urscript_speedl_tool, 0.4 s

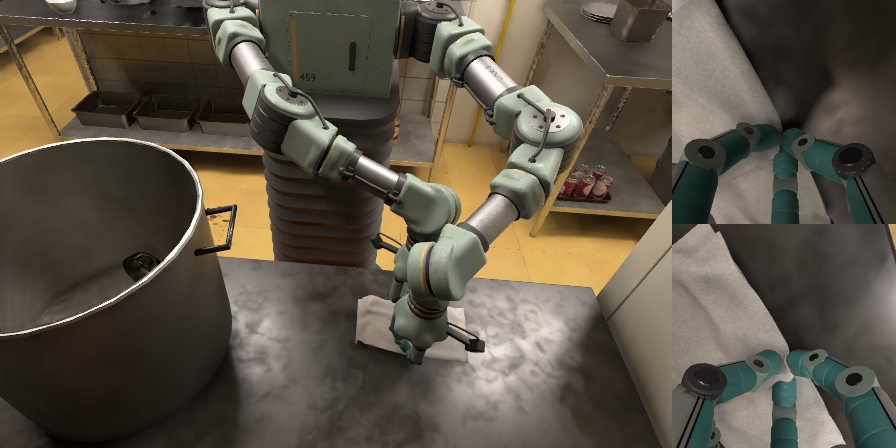R 165 676 478, 0 100 -6, 91 3 42, 6, tips 0 -11 148, 8 5 148, -10 6 148. L 153 677 380, 0 100 6, -8 6 -99, 2, tips 0 7 148, 11 -6 148, -7 -3 148. Camera 693, 2 70 72, 100 -3 0

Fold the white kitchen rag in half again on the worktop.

speedl(in_tool([-0.001, -0.001, 0.000, 0.00, 0.00, 0.00]), a=5) # right
rq_move(180) # right
set_thumb([0.000, 0.071, -0.050]) # right
set_index([-0.075, -0.044, -0.081]) # right
set_middle([0.079, -0.047, -0.081]) # right
speedl(in_tool([0.001, 0.000, 0.000, 0.00, 0.00, 0.00]), a=5) # left
rq_move(177) # left
set_thumb([0.000, -0.076, -0.058]) # left
set_index([-0.087, 0.051, -0.083]) # left
set_middle([0.078, 0.044, -0.086]) # left
